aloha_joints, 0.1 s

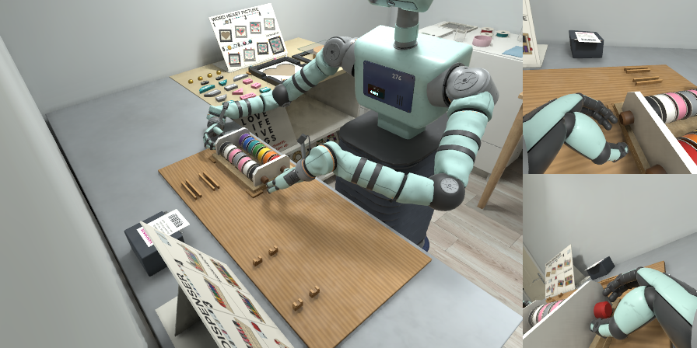R joints 28 43 5 66 145 -77 13, 564 -334 50, -1 98 -20, 99 3 11, 36, tips 13 15 104, 20 63 105, 6 64 105. L joints 62 36 -52 99 68 -62 107, 543 -43 50, -17 -74 -65, -97 -1 26, 30, tips 13 -18 104, 20 -61 105, 5 -61 106. Torso joints 192. Base. Camera 1019 589 704, -44 -65 -62, -80 59 -6
[1.089, 0.623, -0.899, 1.721, 1.186, -1.087, 1.876, 0.37, 0.013, -0.018, 0.104, 0.020, -0.061, 0.105, 0.005, -0.061, 0.106, 0.487, 0.757, 0.087, 1.153, 2.529, -1.348, 0.228, 0.45, 0.013, 0.015, 0.104, 0.020, 0.063, 0.105, 0.006, 0.064, 0.105, 0.192, 0.000, 0.000, 0.000]

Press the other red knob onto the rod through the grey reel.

[1.084, 0.633, -0.896, 1.727, 1.191, -1.083, 1.870, 0.37, 0.013, -0.018, 0.104, 0.020, -0.060, 0.106, 0.005, -0.061, 0.106, 0.490, 0.760, 0.089, 1.144, 2.535, -1.356, 0.229, 0.48, 0.013, 0.015, 0.104, 0.020, 0.064, 0.105, 0.005, 0.064, 0.105, 0.192, 0.000, 0.000, 0.000]
